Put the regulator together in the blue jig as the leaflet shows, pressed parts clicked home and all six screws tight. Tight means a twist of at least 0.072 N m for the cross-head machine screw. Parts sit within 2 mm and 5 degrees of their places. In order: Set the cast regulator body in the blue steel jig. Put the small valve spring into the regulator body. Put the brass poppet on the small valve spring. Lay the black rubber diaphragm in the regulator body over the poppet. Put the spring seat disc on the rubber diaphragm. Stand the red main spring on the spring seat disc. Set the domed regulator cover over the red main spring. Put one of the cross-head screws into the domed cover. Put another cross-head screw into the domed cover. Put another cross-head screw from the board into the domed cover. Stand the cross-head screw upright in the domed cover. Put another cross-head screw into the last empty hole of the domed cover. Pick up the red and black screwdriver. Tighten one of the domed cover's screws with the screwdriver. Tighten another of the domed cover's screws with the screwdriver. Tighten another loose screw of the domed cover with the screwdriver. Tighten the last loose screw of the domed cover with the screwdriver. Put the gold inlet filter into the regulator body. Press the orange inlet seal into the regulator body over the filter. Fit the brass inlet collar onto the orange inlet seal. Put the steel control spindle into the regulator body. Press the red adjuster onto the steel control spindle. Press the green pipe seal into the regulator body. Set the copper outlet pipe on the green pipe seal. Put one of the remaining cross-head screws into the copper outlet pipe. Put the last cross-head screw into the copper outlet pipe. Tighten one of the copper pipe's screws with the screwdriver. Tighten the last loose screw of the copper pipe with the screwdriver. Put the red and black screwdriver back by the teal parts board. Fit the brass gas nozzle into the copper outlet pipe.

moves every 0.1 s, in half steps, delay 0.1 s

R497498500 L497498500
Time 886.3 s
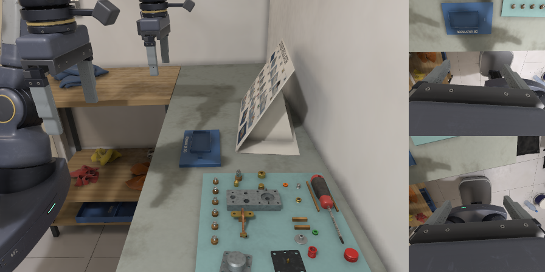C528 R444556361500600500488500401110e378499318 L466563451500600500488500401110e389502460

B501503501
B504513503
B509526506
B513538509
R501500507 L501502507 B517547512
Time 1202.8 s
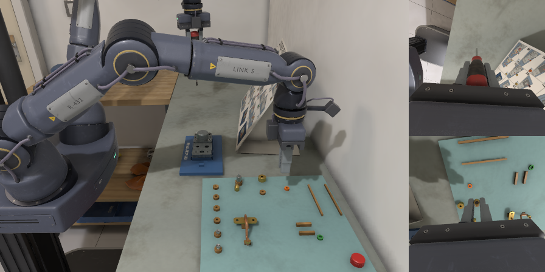C528 R537611403500600499498499400012e461532387 L487572535500600500596500526029e409503522

R423498584 L499498499
R423498584
R422498583501502501500
R420498584
R422500583
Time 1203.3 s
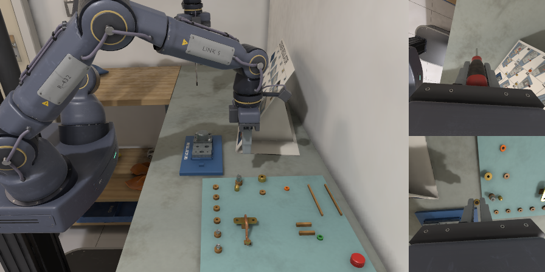C528 R519611423500600500497500400012e453522393 L487572535500600500596500526029e410503522

R422500586
R424504583
R429520576
R437536567
R459546544
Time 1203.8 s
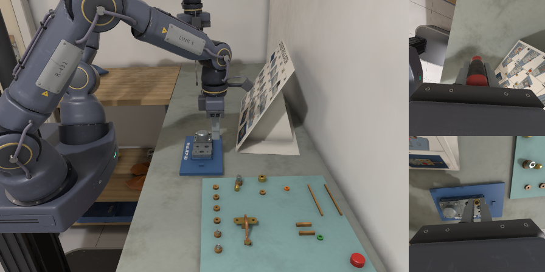C528 R500613444500600500497500400012e446516402 L487572535501600500596499526029e410503522

R483542517
R496526499
hold
hold
hold
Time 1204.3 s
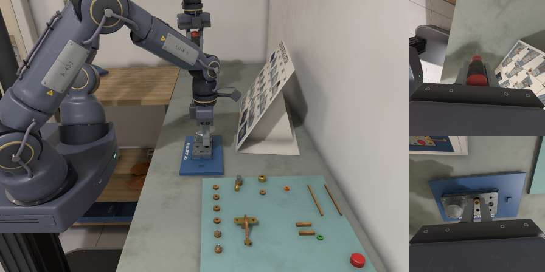C528 R495621450500600500497500400012e447518407 L487572535501600500596500526029e410503522

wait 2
R499502499499502499500
R499506499
R499508499
R497508497
R497508497
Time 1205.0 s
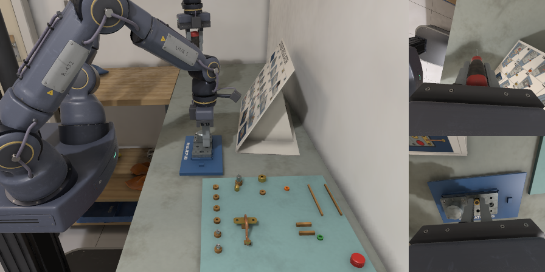C528 R495623450500600499496499400012e447519408 L487572535501600500596499526029e410503522

R499506499
R499504499
hold
hold
R497500497500500500514
R497500497500500500508
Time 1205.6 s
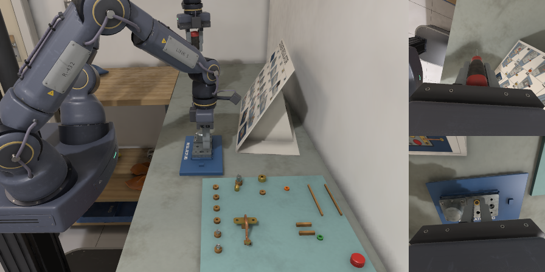C528 R495624450500600499496499400012e447519408 L487572535501600500596499526029e410503522

hold
R497500500
hold
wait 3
R499482499
R500464497
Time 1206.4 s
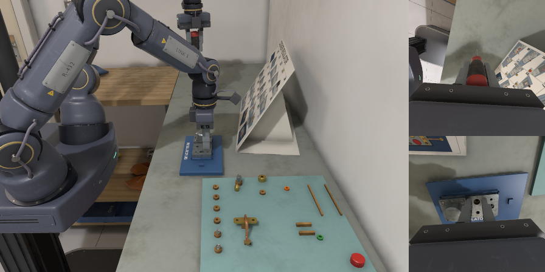C528 R495624449500600499496499400020e447519408 L487572535501600500596499526029e410503522

R506444492501496499500
R517440480501494499505
R544454457500488500500
R567476434500482500500
R577494424500480500500
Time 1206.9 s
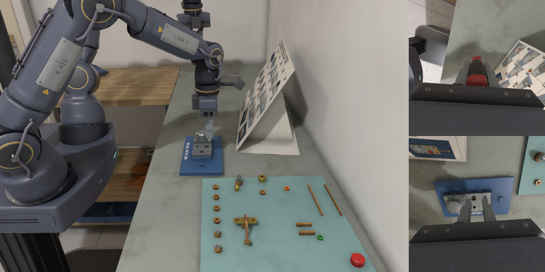C528 R500612446501600500501500400025e445516403 L487572535501600500596499526029e410503522

R577498421500480500500
R580500421500480500500
R580498421500482500500
R578500423500482500500
R581500420499482499500
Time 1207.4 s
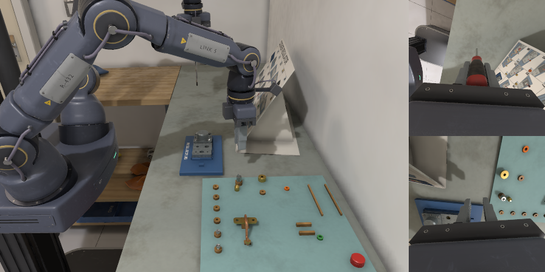C528 R520612426500600500518500402025e455524394 L487572535501600500596499526029e410503522

R578502423499480499500
R578506423500480500500
R568526433501484499500
R557546441501488499500
R533550465
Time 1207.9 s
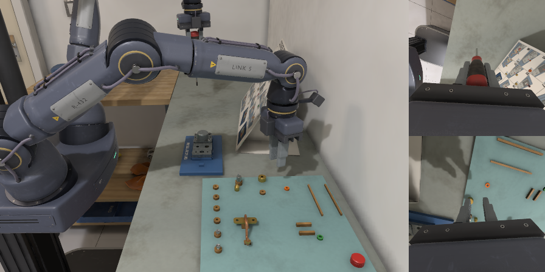C528 R542615406500600501535501406025e468543388 L487572535501600500596499526029e409503522

R511542486499498499500
R500522500
R497508500
hold
hold
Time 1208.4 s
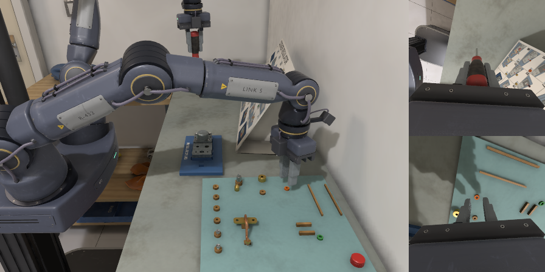C528 R545623403500600500537500407025e469547388 L487572535501600500596499526029e409503522

hold
R497510500
R497522500
R497530497
R497524497500500500491
R497516500
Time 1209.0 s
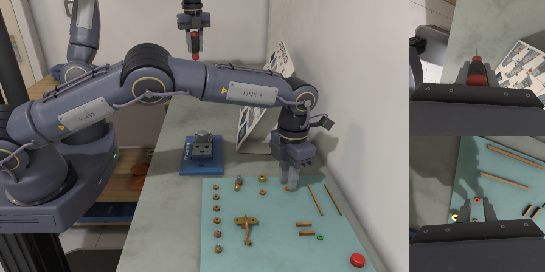C528 R545627403500600500537500407025e470549388 L487572535501600500596499526029e409503522

hold
hold
R499498499501500499492
hold
R499498499500500500500
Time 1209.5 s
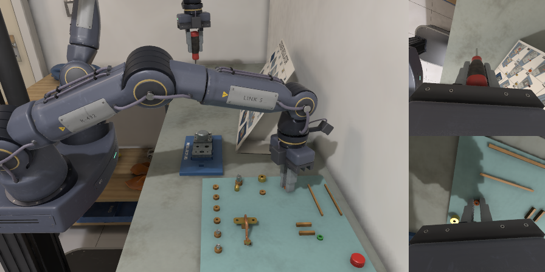C528 R545629403500600500537500407012e470549387 L487572535501600500596499526029e409503522

R497498500
R497498500500500500495
R497498497500500500504
hold
hold
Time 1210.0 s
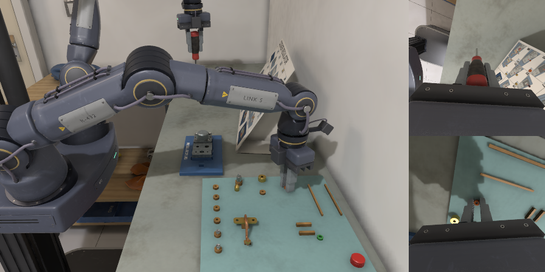C528 R545629403500600500537500407012e470550388 L487572535501600500596499526029e409503522

R497500500
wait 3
R499480499
R497460500500496500500
R491430506500488500500
R480418514500480500500
